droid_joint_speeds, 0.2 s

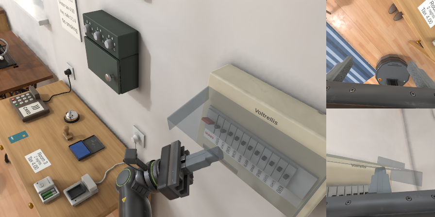R joints -6 74 104 -56 -101 -96, 370 -697 1418, -1 -77 63, -100 1 0, 0. L joints 49 12 68 14 -116 8, 642 233 1094, 0 0 -100, 0 -100 0, 110. Torso joints 901. Camera 32 -595 1801, 77 2 -64, 7 -100 6

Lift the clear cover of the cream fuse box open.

[0.07, 0.31, -0.01, 0.27, -0.04, -0.01, 1.00, 0.00, 0.00, 0.00, 0.00, 0.00, 0.00, 0.00, 0.000]
